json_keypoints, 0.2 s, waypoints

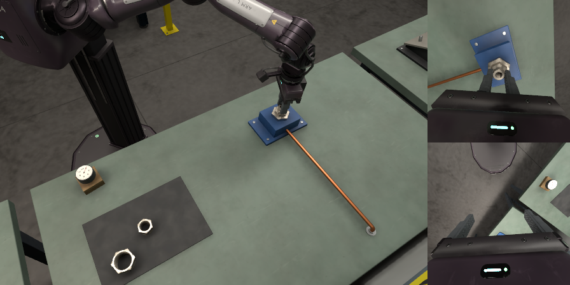R 375 24 1197, 0 0 -100, 0 100 0, 110. L -45 779 944, -1 0 -100, -90 -43 1, 24. Base. Camera 598 789 1642, -52 -20 -83, -35 94 0
{"right": {"points": [374.9, 24.2, 1317.0, 374.8, -41.0, 1197.1, 374.8, 89.0, 1196.9]}, "left": {"points": [-44.3, 779.1, 1063.7, -65.0, 769.2, 943.8, -24.9, 788.5, 943.6]}, "base": [0.0, 0.0, 0.000]}

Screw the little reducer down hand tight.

{"right": {"points": [375.0, 24.2, 1317.0, 374.9, -40.8, 1197.0, 374.9, 89.2, 1196.9]}, "left": {"points": [-44.4, 779.5, 1063.8, -54.8, 776.8, 943.8, -35.5, 781.8, 943.7]}, "base": [0.0, 0.1, 0.000]}
